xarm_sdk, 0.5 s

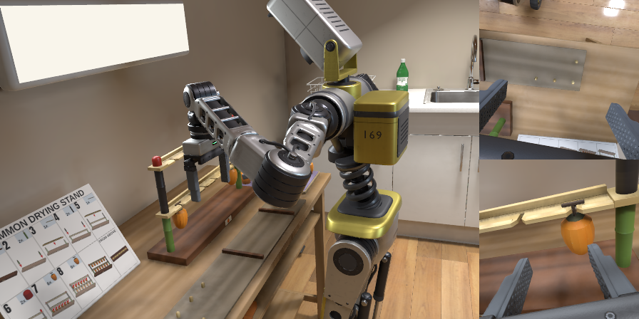R 484 -195 919, 95 21 -25, 21 -98 -1, 62. L 220 400 1131, 0 0 -100, 0 100 0, 110. Base. Camera -331 1128 1489, 51 -80 -31, -85 -51 -9
right.set_servo_cartesian([484.0, -195.3, 918.6, -178.8, -75.7, 11.1])
right.set_gripper_position(482)
left.set_servo_cartesian([220.1, 400.5, 1131.5, -180.0, 0.0, -180.0])
left.set_gripper_position(850)
base.move(0.0, 0.0, 0.0)

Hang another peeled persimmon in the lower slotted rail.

right.set_servo_cartesian([470.7, -319.0, 910.5, -179.4, -76.2, 12.1])
left.set_servo_cartesian([220.0, 400.4, 1131.5, -180.0, 0.0, -180.0])
